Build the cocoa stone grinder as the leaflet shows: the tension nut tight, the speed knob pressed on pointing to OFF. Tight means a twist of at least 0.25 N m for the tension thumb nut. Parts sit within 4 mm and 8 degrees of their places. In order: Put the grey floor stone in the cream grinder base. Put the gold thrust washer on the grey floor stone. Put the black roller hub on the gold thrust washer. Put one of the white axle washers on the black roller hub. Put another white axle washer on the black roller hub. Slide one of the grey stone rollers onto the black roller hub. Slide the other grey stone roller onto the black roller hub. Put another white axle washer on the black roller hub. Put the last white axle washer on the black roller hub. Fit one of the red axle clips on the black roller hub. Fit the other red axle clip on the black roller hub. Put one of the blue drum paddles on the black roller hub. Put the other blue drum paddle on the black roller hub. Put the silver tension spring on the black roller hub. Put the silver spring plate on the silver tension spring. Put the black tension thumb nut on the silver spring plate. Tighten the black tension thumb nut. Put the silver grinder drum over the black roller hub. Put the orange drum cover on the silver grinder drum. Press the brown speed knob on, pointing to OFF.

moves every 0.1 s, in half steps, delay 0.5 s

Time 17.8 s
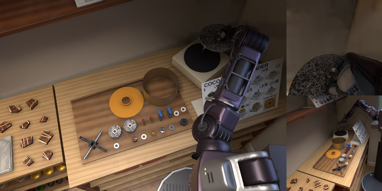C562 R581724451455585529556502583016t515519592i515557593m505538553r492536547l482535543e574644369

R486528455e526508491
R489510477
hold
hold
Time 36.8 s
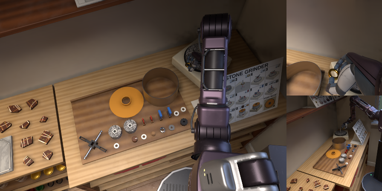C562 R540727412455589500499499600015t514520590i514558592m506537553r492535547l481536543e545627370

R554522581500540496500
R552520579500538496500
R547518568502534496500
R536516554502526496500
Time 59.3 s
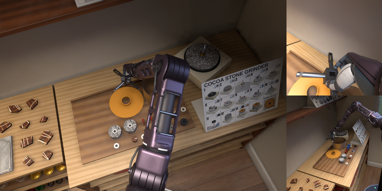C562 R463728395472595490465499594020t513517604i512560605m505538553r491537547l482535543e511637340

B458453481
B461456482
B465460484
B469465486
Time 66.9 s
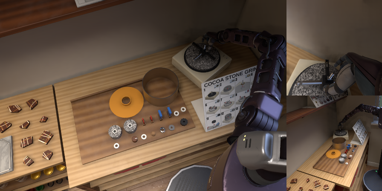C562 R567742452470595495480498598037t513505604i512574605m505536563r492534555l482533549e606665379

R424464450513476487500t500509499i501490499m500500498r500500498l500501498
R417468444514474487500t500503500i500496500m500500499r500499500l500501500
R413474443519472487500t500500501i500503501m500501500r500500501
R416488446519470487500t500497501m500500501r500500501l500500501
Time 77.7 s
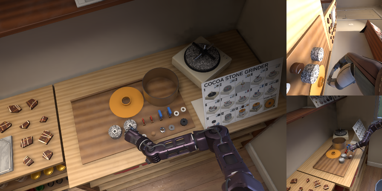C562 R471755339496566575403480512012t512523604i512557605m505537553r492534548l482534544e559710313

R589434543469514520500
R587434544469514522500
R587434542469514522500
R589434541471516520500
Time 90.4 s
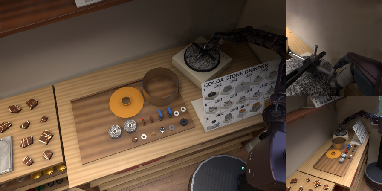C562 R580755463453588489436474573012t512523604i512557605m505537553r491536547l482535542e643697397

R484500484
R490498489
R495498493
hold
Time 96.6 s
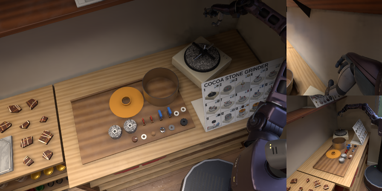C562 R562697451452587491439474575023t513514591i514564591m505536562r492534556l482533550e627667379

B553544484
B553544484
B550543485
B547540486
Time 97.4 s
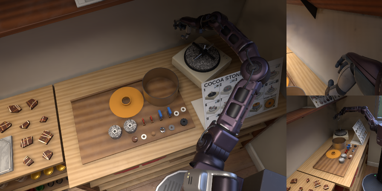C562 R526698435452587495445474580023t513514591i514564591m505536562r492534556l482533550e583667356

B524520493
B517514495
B511510496
hold
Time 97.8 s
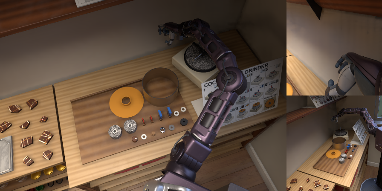C562 R508698428452588497449475582023t513514591i514564591m505536562r492534556l482533550e562667347

hold
hold
hold
hold
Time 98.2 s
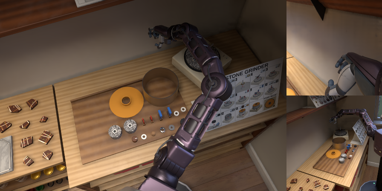C562 R496698424452588498451475583023t513514591i514564591m505536562r492534556l482533550e550668343

hold
hold
hold
R517492488497510497500
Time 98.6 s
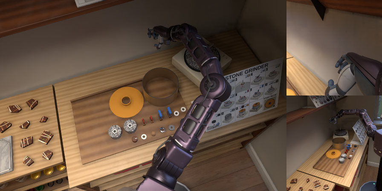C562 R496698424452587498451475583023t513514591i514564591m505536562r492534556l482533550e549667342

R534482476494522496500e503448459
R549474464492532494500e495424441
R557476462491536492500e487422437
R559488457489538491500e489432436
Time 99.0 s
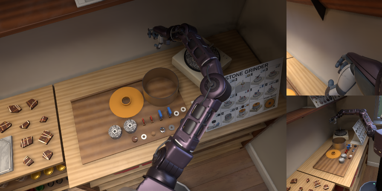C562 R496698423452588498451474583023t513514591i514564591m505536562r492534556l482533550e549667342

R557506451489536491500e485438437
R545544447491530492500e487456448
R536580444493524492500e511484458
R528602444494518494500e530508475
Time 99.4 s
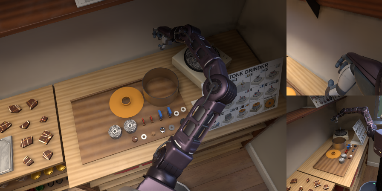C562 R501696421453588501459478589023t513514591i514564591m505536562r492534556l482533550e550658335

R521604449495514497500e527514487
R518604447495514497500
R516602448496514495500
R516600446496512495500
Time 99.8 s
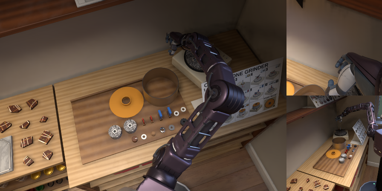C562 R514697411459591506485486598023t513514591i514564591m505536562r492534556l482533550e548645321

R516600446495512497500e525530513
R516602448495514497500e539546514
R517602450496514495500e547560514
R517604450496512495500e547570514
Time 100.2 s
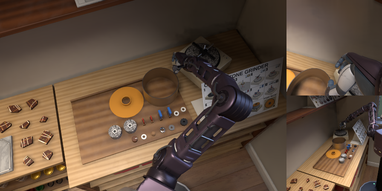C562 R520718400462592508496490599023t513514591i514564591m505536562r492534556l482533550e553647317

R516604448494512496500e543574515
R516604448494514496500e539578516
R514602449494514496500e533580516
R513588456497510497500e524570515
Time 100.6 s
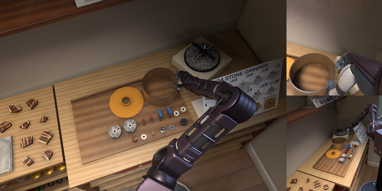C562 R524736391465593509504492600023t513514591i514564591m505536562r492534556l482533550e558653319

R509568465497508497500e515554512
R506538479e507530508
hold
hold
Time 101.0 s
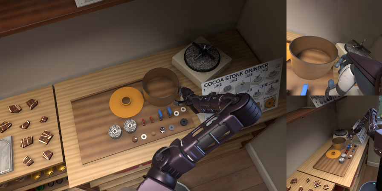C562 R529761379468594509515495599023t513514591i514564591m505536562r492534556l482533550e568669322

hold
hold
hold
hold
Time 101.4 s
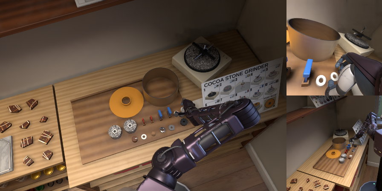C562 R531775372470595509521497598023t513514591i514564591m505536562r492534556l482533550e572680324

R498500501
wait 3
R510524511
R520548523
R518552521
R508540510
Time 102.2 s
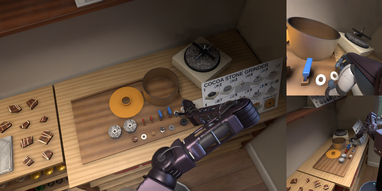C562 R531775372471595509521497598023t513514591i514564591m505536562r492534556l482533550e572680324

R500520500
R497506499
hold
hold
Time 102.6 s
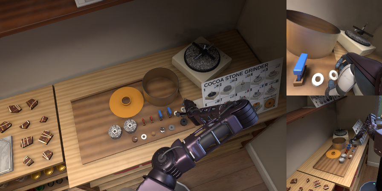C562 R534780375471595509521497598023t513514591i514564591m505536562r492534556l482533550e572684325

Rt500504501i500495500
hold
Ri500495500
Ri501495500
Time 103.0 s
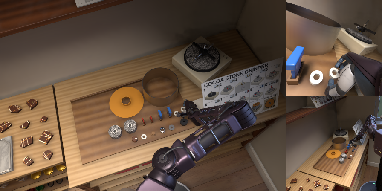C562 R535785376470595509521497598023t514515590i514564591m505536562r492534556l482533550e573689327

Ri501495500
Rt499499500i500495500
Ri500495500
Rt499502500i500499499
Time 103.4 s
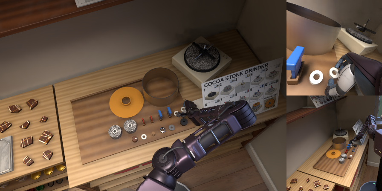C562 R535785376470595509521498598020t514516590i514560591m505536562r492534556l482533550e573689327

Rt500506500i501497498m500500498r500500498l500500498
Rt500510499i501494497m500500497l501500498
R498502501502502499500i501493497r500500497
R498498501t499508498i501491496m500500497l501501498
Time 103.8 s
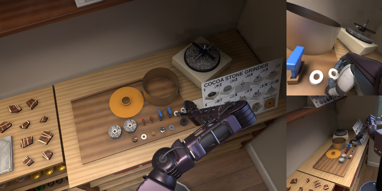C562 R535785376471595509521498598017t514516590i514555592m505536562r492534556l482533550e573689327

R498488501m500500497r500500498l501500498
R498470501i502490496r500500498
R497456499t500504498i501493497m500500497r500500498l500500498
R497452499t500501499i501495499r500500498l500500498
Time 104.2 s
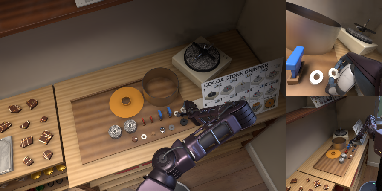C562 R535785376471595509521498598014t515519590i515555591m505537560r492534554l482533549e573689327

R497464499i501495498m500500498r500500498
R497482499m500501498r500501498l500501499
Rm500501499
hold
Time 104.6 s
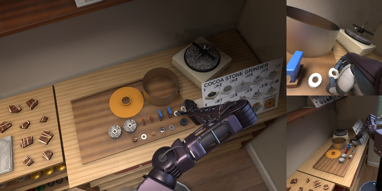C562 R535781376471595509522497598013t514520591i515555592m505537557r492534552l483533547e573687326

hold
R500484506499494492500
R500470513500486481500
R498460520499482473500
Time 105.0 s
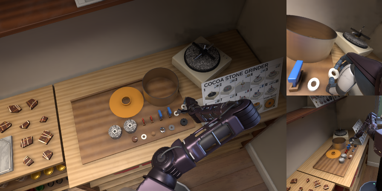C562 R535776376471595510522497598014t514520591i515555592m505537554r492534549l482534545e572680323

R497456522500480468500e446436533
R497454522499478466500
R497454522500478468500
R497454522500478468500
R499454522500478468500
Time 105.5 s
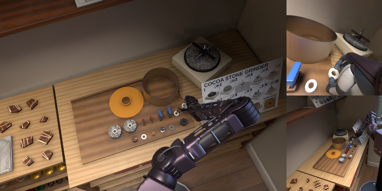C562 R536774377474596509519496598014t514520591i515555592m505538554r492535549l482534544e570676325

R499454522499478466500
R499456523499480466500
R500460525499480466500
R501464527500478468500
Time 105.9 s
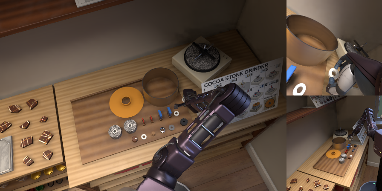C562 R536765381495600506503494600014t514520591i515555592m505538554r492535549l482534544e559663330

R503468528500478468500
R504470530498478469500
R504472537499478466500
R505476539499478466500
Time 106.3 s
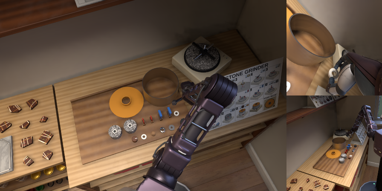C562 R537755387519598507485496599014t514520591i515555592m505538554r492535549l482534544e546653333

R505482540500480468500t501503498i501494498r500501499
R508484544500480468500t501504498i501493498l500500499
R510488547499478466500t501505498i501492497m500500499l500501499e449514532
R510492549499478466500t500505498r499501499e452520533
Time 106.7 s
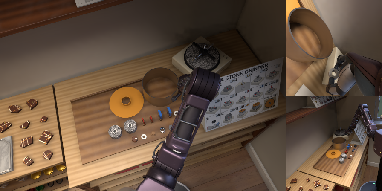C562 R539747393540591512469501595014t514520591i515555592m505538554r492535549l482534544e533647335

R511496551500478468500t500506498i501490496e461528534
R512498555500478468500t500507497m500500499l500500499e467534534
R515502556500478468500r500500499e474538534
R515502556500478468500e477542533
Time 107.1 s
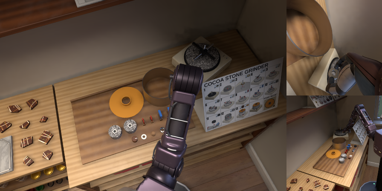C562 R540743402557580519456510589014t515520590i515555592m505538554r492535548l482534544e522647340

R515504556499478466500e479544532
R512502555501478466500
R512502555501478466500
R512502553500478468500
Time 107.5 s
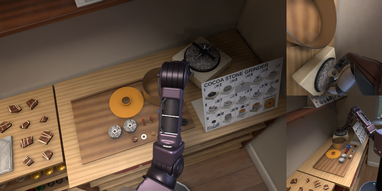C562 R543742414571565528447522581013t515521591i514555592m505538553r491536548l482535543e513652346

R511502547499482473500
R510500537499486479500
R506498519500492487500
Rt499505497i501492496
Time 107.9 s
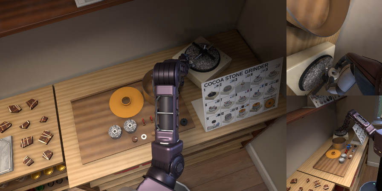C562 R546742426578547540441536573013t515521591i514555592m505538553r491536547l482535543e508661353

Rt499502498i501494498
Rt499501498i501495498m500500501l500500501
Rt499501499r500500501
R499500498
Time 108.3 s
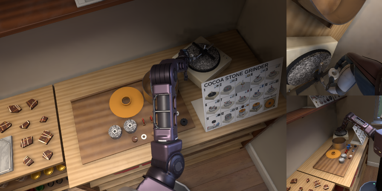C562 R549742437581532550441548565013t515521591i514555592m505538553r491536547l482535543e506669357

Rm500500501
R499500496
hold
hold
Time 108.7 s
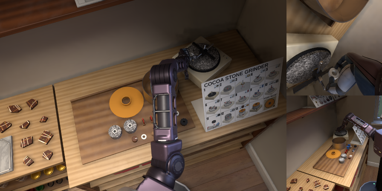C562 R549742438580530551441549564013t515521590i514556592m505538553r491536547l481535543e506669357

hold
R504524501502500499500
R507548502
R508566499501502497500
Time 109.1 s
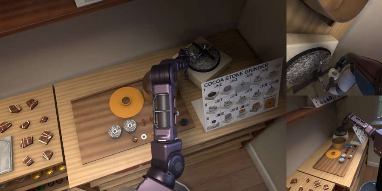C562 R549742438580530551441549564014t514520591i514556592m505538554r491536548l481535544e506670357

R504562499
R501540497
R499514496
hold
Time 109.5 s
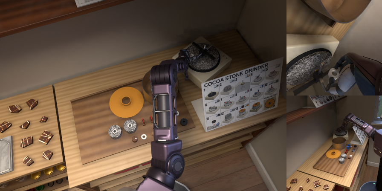C562 R550745438581530551441548565014t514520591i514556592m505538554r491536548l481535544e506671358

hold
hold
hold
R505498503e503508503
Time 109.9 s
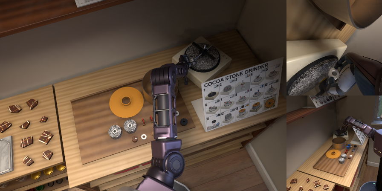C562 R550755438581529550442549565014t514520591i514556592m505538554r491536548l481535544e506680362

R508498506e509510503
R509498508e511510503
R508498506501498502500e513508502
Re509506501
hold
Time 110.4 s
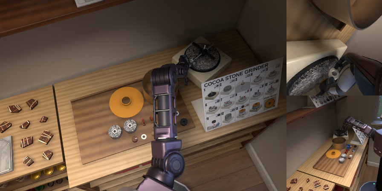C562 R550756438581529551442549565014t514520591i514556592m505538554r491536548l481535544e506681362

R499498498
hold
hold
R508498506
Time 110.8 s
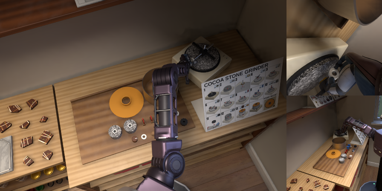C562 R552756440581529551442548565014t514520591i514556592m505538554r491536548l481535544e508682362

R517498513
R525500519
R528500520
R530498521
R530498521502500499500
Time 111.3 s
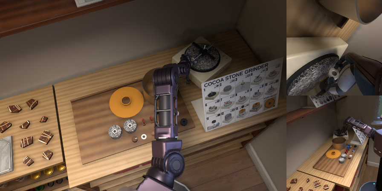C562 R552756440581529551441548565014t514520591i514556592m505538554r491536548l481535544e508682362

R528498520
R525496517t501502499r500500501
R519496513l501499501
R511496507
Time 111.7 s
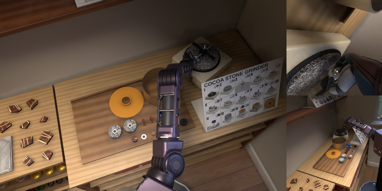C562 R556756443581529551441548565014t514520591i514556592m505538554r491536548l481535544e513685362

R505496503
hold
Ri501494498r500500499
Rt498503498i501493497m500500499l500501499
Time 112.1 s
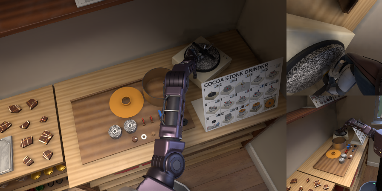C562 R563756449581529551441548565014t514520591i514555592m505538554r491536548l481535544e520690363

Rt498504498i501492497
Rt499502499i500496499
Rt501500500i500500501m500500501r500500501l500499501
Rt500497500i500502500m500500501l500499501
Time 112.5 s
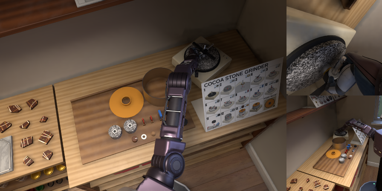C562 R564755450581529551441548565013t516521591i515556592m505538554r491536549l482534544e522691362

Rt500495501i500504500
Rt498492500i499509499m500500502r500500501l500500501
Rt498492500i499509499m500499504r500499504
Rt497493500m500500505l500500501
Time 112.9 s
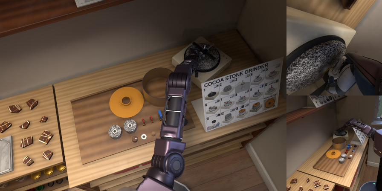C562 R564755450581529551441548565013t515521590i514556592m505538554r491536548l482535544e522691362

Rt498499500i499501500m500500505r500500503l501498503
R491496492t500502500m500500504r500500502
R480492486t501503500i500498501l501499503
R475482481t500502500i500499500
